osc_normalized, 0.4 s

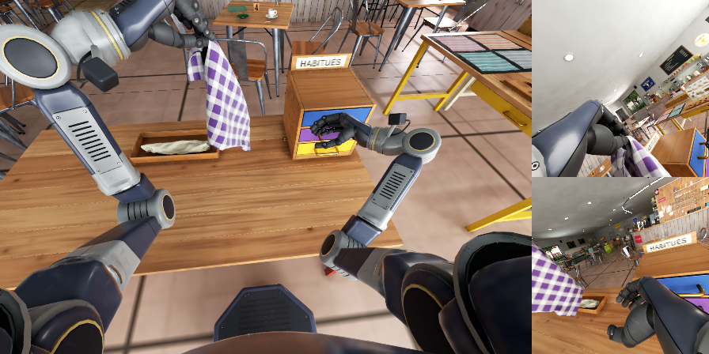R 510 -194 271, 9 86 -50, 98 0 18, 41, tips 15 19 125, 21 75 125, 4 74 125, -13 75 122, -27 77 109. L 530 60 519, 50 -65 -58, -35 46 -82, 0, tips 14 -40 125, 22 -51 126, 2 -50 126, -13 -47 121, -28 -49 109. Base. Head -6 54. Camera 106 -7 662, 58 -6 -81, -10 -100 0

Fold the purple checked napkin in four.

[-0.002, 0.000, -0.003, 0.009, 0.013, 0.013, 0.14, 0.000, 0.000, 0.000, 0.000, 0.000, 0.000, 0.000, 0.000, 0.000, 0.000, 0.000, 0.000, 0.000, 0.000, 0.000, -0.002, -0.001, 0.013, -0.006, -0.002, -0.047, 1.00, 0.000, 0.000, 0.000, 0.000, 0.000, 0.000, 0.000, 0.000, 0.000, 0.000, 0.000, 0.000, 0.000, 0.000, 0.000, 0.000, 0.000, 0.000, 0.000, 0.000]
